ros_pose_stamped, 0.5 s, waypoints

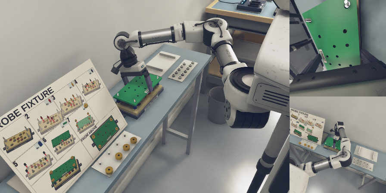R 691 -134 59, -33 0 -94, 94 -1 -33, 110. Base. Camera 209 619 710, 41 -68 -61, -86 -51 -1
pose: {position: {x: 0.6911, y: -0.1344, z: 0.0590}, orientation: {x: -0.699, y: -0.695, z: 0.119, w: 0.119}}
gripper: {position: 0.1099}
base: {forward: 0.0000, left: 0.0000, turn_left: 0.000}

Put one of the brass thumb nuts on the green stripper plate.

pose: {position: {x: 0.7034, y: -0.1330, z: 0.0858}, orientation: {x: -0.705, y: -0.701, z: 0.076, w: 0.074}}
gripper: {position: 0.1100}
